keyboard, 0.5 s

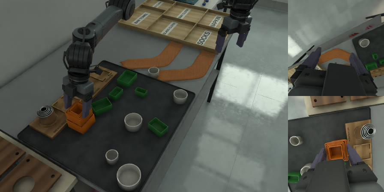R -239 622 555, -19 96 -20, -88 -8 47, 68. L 344 513 798, 0 100 0, -92 0 -39, 94. Base. Camera 744, 0 71 71, 100 0 0

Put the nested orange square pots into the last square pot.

R> a6 f5 w14 i1 e1 x8
